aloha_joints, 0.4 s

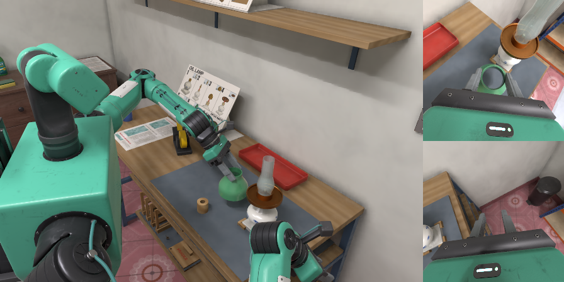R joints 46 45 -42 127 -146 93 52, 598 -221 168, 70 4 -71, 5 -100 0, 37. L joints 92 67 -95 136 61 -54 -136, 510 194 165, 54 -38 -75, -57 -82 1, 54. Torso joints 580. Camera 220 -636 821, 21 83 -52, 97 -24 1
[1.601, 1.170, -1.662, 2.378, 1.057, -0.946, -2.369, 0.49, 0.810, 0.777, -0.728, 2.221, -2.544, 1.615, 0.900, 0.34, 0.580]

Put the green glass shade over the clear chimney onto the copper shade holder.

[1.686, 1.155, -1.598, 2.382, 1.174, -1.030, -2.356, 0.44, 0.810, 0.776, -0.726, 2.221, -2.544, 1.616, 0.900, 0.34, 0.580]
